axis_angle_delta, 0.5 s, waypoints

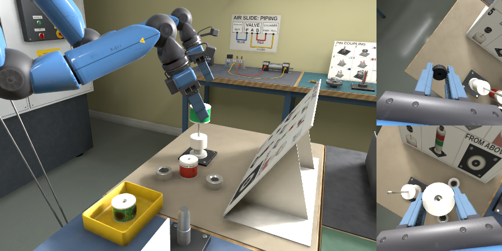R 608 -10 1056, 44 6 -90, 14 -99 0, 53. L 675 305 1078, 47 -3 -88, -7 -100 0, 27. Base. Camera 527 -702 1296, 7 92 -38, 100 -7 1

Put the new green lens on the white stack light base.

right position: 1.3 11.8 1.3; rotation: 0.05 -0.10 0.99 10.2; gripper: 4.4
left position: 0.0 0.0 0.0; rotation: -0.97 -0.13 -0.22 0.1; gripper: 0.0
base: 0.0 0.0 0.0
